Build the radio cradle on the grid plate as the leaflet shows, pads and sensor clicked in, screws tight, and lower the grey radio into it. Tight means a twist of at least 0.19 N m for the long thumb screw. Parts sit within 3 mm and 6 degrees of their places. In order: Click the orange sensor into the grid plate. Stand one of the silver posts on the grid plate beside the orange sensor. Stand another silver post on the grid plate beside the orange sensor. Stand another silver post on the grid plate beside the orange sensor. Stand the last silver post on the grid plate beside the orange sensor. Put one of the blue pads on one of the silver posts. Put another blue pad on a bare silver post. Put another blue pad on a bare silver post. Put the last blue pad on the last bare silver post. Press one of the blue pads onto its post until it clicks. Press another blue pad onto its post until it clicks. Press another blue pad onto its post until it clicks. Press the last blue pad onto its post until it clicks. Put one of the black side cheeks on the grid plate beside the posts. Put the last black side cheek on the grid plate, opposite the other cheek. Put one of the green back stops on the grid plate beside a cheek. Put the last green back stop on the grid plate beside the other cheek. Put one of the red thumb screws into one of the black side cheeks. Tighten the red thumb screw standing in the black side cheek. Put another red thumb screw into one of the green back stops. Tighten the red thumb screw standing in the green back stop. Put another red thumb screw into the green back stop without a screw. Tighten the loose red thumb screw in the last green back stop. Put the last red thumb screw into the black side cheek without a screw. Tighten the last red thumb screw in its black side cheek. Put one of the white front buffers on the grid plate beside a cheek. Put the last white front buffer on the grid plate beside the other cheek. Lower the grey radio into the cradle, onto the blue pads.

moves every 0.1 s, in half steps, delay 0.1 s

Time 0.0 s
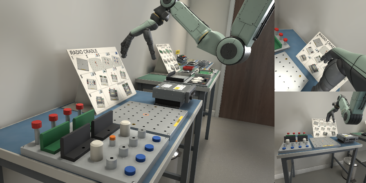C514 R503520505500600500401500517115t519487648i527625649m505626650r484626645e589508456

hold
B498500503
B493500512
B486500525
R503498497 B480499536
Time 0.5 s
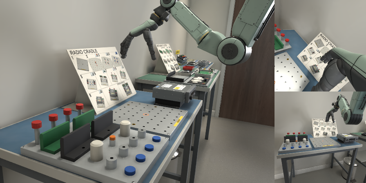C514 R503521500500600500401500513115t519487648i527625649m505626650r484626645e591508454

R504496495 B475499546
R502498496 B471499552
B467498557
R500500500 B466498560
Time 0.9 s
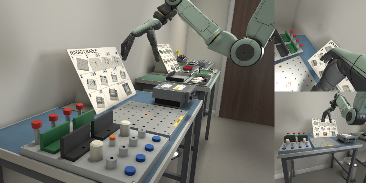C514 R506520480500600500400500500115t519487648i527625649m505626650r484626645e597508448

B467498558
B469498554
B471499549
B476499541
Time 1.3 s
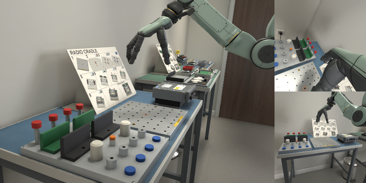C514 R515520454500600500402500481115t519487648i527625649m505626650r484626645e612508439

B482499533
B488500521
R497502501 B495500509
R498502504 B505500505
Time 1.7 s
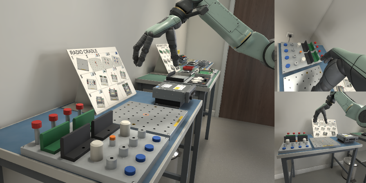C514 R520520445500600500403500474115t519487648i527625649m505626650r484626645e617508437

R497502503 B517500509
B530500517
B540501524
R494504495 B548501530
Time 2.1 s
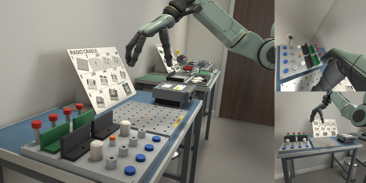C514 R511520438500600500404499471115t519487648i527625649m505626650r484626645e611508434

B552501531
B553501531
B551501531
B547501528
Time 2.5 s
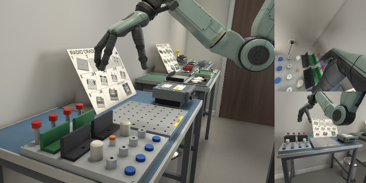C514 R488521416500600500407500462115t519487648i527625649m505626650r484626645e590508422

B538501523
B528501516
R505496504 B515500508
hold
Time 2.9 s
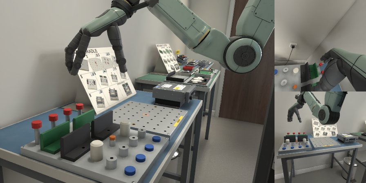C514 R475521400501600500410501456115t519487648i527625649m505626650r484626645e574508412

hold
R504498502
hold
hold
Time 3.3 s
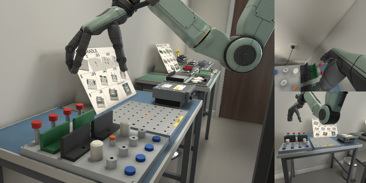C514 R476520400500600500410500456115t519487648i527625649m505626650r484626645e573508411

hold
hold
hold
hold
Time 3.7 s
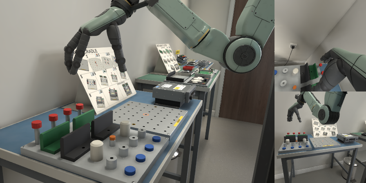C514 R475520400500600500410500456115t519487648i527625649m505626650r484626645e573508411

Ri501500500r500490501
Ri502500500m502500500r500456495
Ri503500500r502427464
Rm502500500r503440441
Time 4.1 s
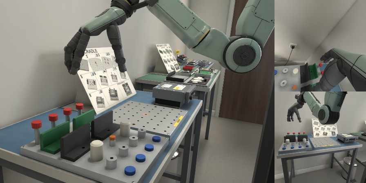C514 R475521400500600500410500456115t519487648i529625649m506626650r484592643e573508411

Rr503473449
Rm501500500r501496472
hold
Rr500500495
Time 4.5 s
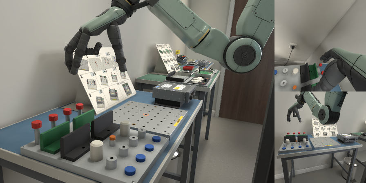C514 R475520400500600500410500456115t519487647i530625649m508626650r487548583e573508411

R502498501500502500500t500503501i500494501m500497500
R504494500500504500500t500507501i500491501m500493500
R505492498500508500500t500509501i500489500m500490500
R508494497500510500500t500510500i500490500m500490500
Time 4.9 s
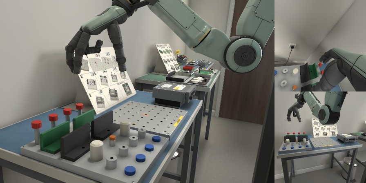C514 R476520400500600500409500458107t520492649i530617650m508620650r487548580e573508411

R508496497500510500500t500510500i500490500m500490500
R508498497500510500500t500510500i500490500m500490500
R509500500500512500500t500510500i500490500m500489500
R509502500500514500500t500511500i500490500m500489500
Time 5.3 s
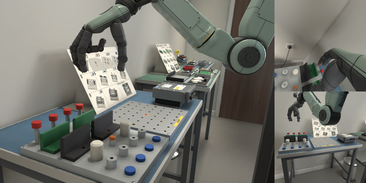C514 R478519400500600500406500467078t520507649i530602650m508605650r487548580e576509410

R510502498500514500500t500511500i500490500m500489500
R511506496500514500500t500510500i500489500m500489500
R511510496500516500500t500510500i500489500m500489500
R512512497500516500500t500509500i500489500m500490500
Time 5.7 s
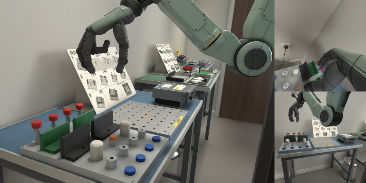C514 R480520399500600500403500477053t520518649i530589650m508592650r487548580e579510409

R514518498500518500500t500509500i500494500m500490500
R514526498500520500500t500510500i500494500m500495500
R514536498500518500500t500505500m500495500
R512540497500516500500t500504500m500496500
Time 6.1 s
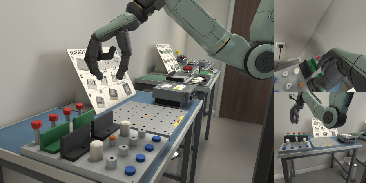C514 R483526399500600499400500492030t520531649i530579650m508581650r487548580e587512408

R511544496502514501500t500502499i500498499m500499499
R508546497502512501500t500508498i500496499m500497499r500501498
R507548499500510500500t499500500i501500500m501500500r500501500
R506548501500508500500t500503500i500499500m500498500r500500499
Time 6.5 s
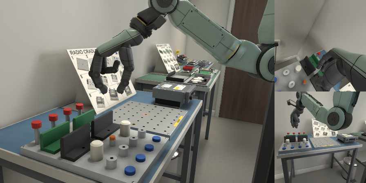C514 R485535398500600500400500501022t520536648i530576649m508578649r487549579e593512407

R504548500500506500500t501507499i500497499m500496499r500500497
R503548497500504500500t500499500i500502500m500500501r500500501
R503546499500504500500m500502501r500500502
R503544499
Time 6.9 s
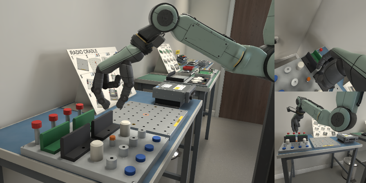C514 R486545398501600500400501506020t520537648i531576649m508577650r487549579e597513407

R503540499t500498501m500501500
R502536501
R500532500499502502500
R500530500
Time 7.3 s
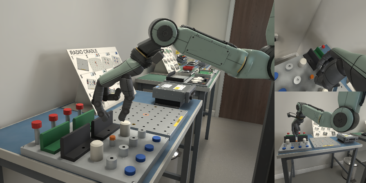C514 R486554398501600500400501507026t519534649i531578650m508578650r487549580e600513408

R500526500
R500522500
R500518500
R502516501
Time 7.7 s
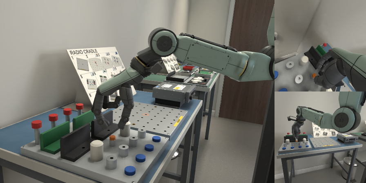C514 R486560398500600500400500507026t519534649i531578650m508578650r487549580e601513408

R500510500
R500504500
hold
hold
hold
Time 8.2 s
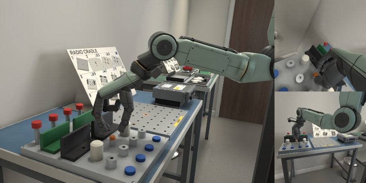C514 R486562398500600500400500507026t519534649i531578650m508578650r487549580e602513408

R501520498
R501542498
R498544499
R498534499502500501500t500503500i500499500m500498500
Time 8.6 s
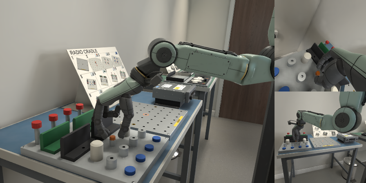C514 R486567398500600500400500507026t519534649i531578650m508578650r487549580e602513408

R500520500t500506500i500496500m500495500
Rt500506500m500495500
Rt500505500i500496500m500495500
Rt500505500i500496500m500495500
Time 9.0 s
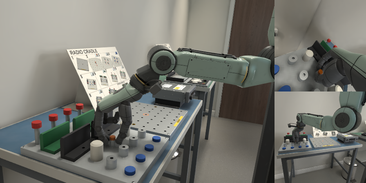C514 R486571398500600500400500507016t520539649i531575650m508574650r487549580e602513408

Rt500505500i500496500m500495500
Rt500500499i500496500m500500499
Ri500496500
Rt500504499i499500500m500497499
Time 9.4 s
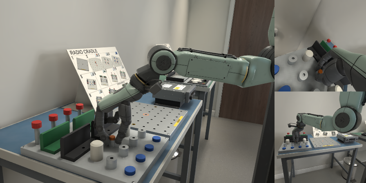C514 R486571398500600500400500507012t520540649i531570650m508572650r487549580e602513408

Rt501511498i499498499m500494499r500500498
Rt501516496i499496498m499492498r500500496
Rt501516495i499494498m499492497
Rr500500496
